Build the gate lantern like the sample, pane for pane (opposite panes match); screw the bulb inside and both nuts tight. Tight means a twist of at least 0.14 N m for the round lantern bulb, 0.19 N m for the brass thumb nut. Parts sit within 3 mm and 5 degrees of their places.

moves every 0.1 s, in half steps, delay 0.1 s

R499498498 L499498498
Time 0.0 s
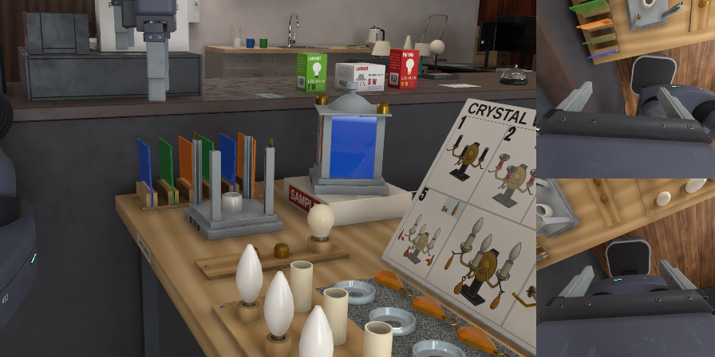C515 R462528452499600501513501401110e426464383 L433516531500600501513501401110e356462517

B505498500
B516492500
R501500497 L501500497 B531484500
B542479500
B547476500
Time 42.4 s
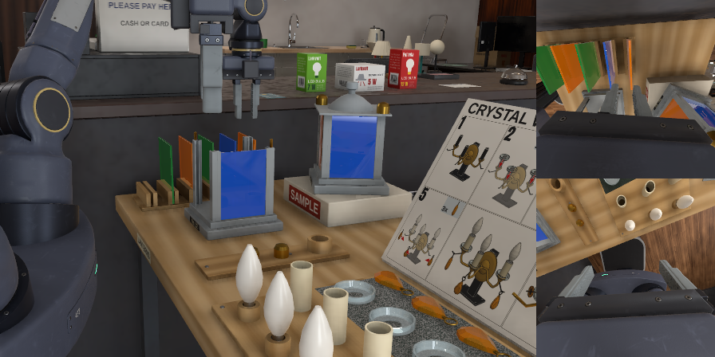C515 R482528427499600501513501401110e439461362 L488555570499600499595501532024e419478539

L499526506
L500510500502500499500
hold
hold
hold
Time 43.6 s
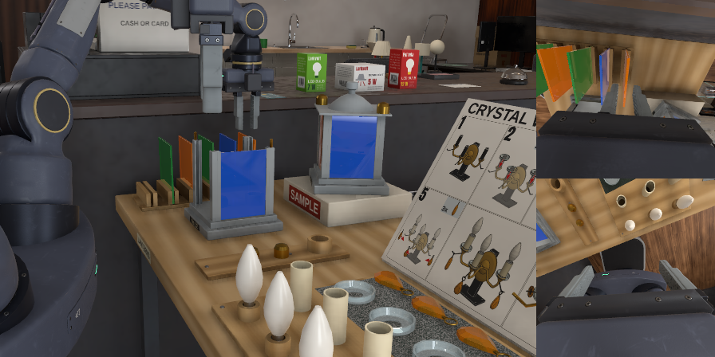C515 R482528427499600500513501401110e439461362 L489561574500600500591500541024e420481541

L496548498
L495562496
L496552498
L496532498
L499508498500500500500
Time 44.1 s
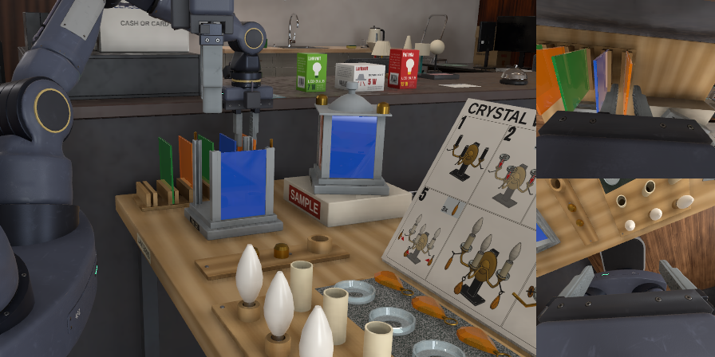C515 R482528427499600500513501401110e439461362 L488572574499600500591501541024e422484543

hold
L498496497500500500476
hold
L499498498
L499498498
hold
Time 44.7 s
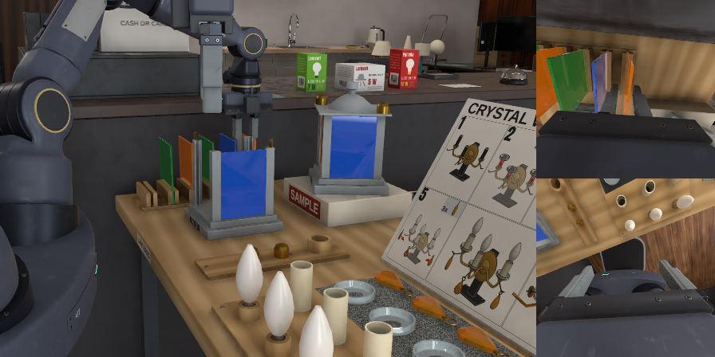C515 R482528427499600500513501401110e439461362 L488573574499600500591501541022e422484543

hold
hold
hold
L498468497
L498434494
L501396490e484472477
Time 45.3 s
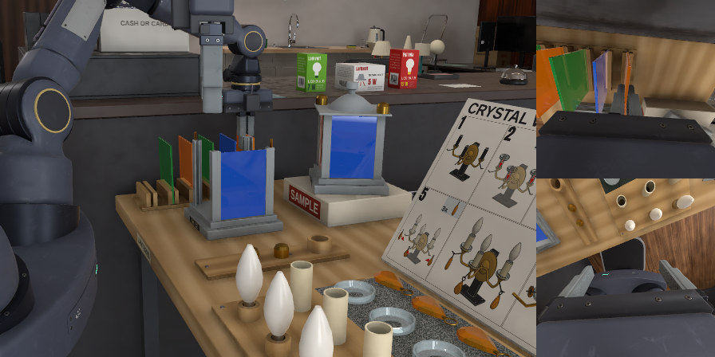C515 R482528427499600500513501401110e439461362 L488570574499600500591501541004e422483543

L504380481e485470474
L507374459e487466466
L511386435
L516402412
L518418398
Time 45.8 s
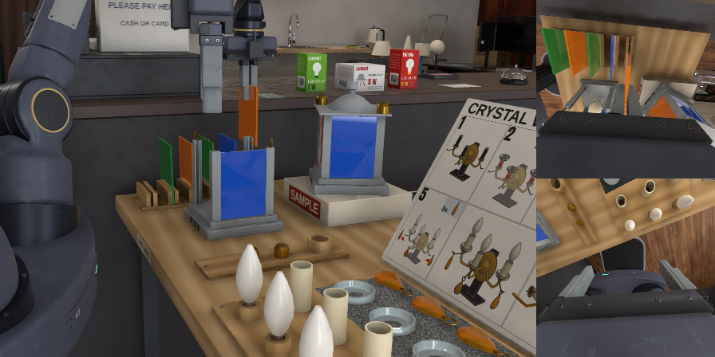C515 R482528427499600500513501401110e439461362 L490541564500600500591501541004e418475535

L518434384
L520448376
L520466378
L519486388
L512514425e506500498
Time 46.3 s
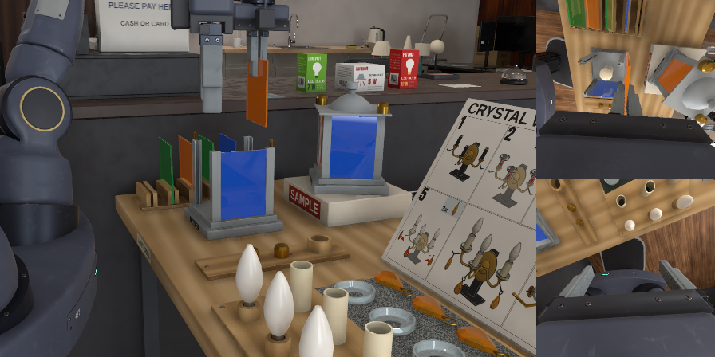C515 R482528427499600500513501401110e439461362 L495528533499600500591501541004e417468524

L507532459
L501528487
hold
hold
hold
hold
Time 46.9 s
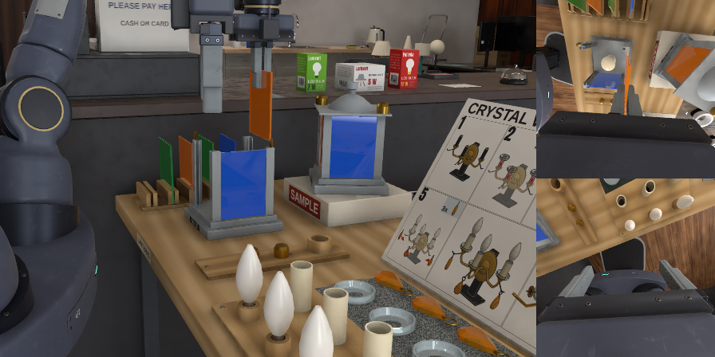C515 R482528427499600501513501401110e439461362 L496533528499600500591501541004e418468525

hold
L497498499
L496498501
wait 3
L498500497
L498502494
L498504494
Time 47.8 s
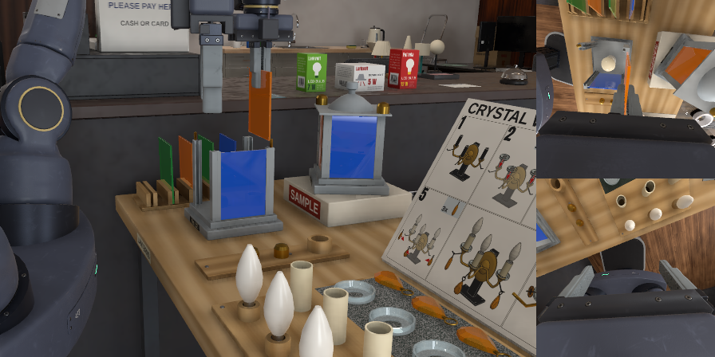C515 R482528427499600501513501401110e439461362 L496533528499600500591501541004e417468525

L498506497
L498508497
L499508498
L497506499
L497506499
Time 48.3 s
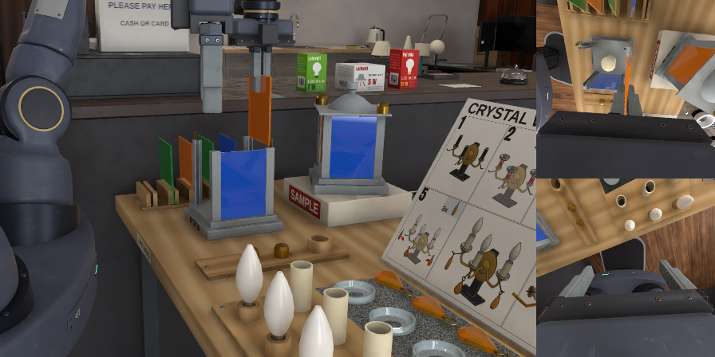C515 R482528427499600501513501401110e439461362 L496535527499600500591501541004e418468525

L497504499
hold
hold
L498498497
hold
L498508497
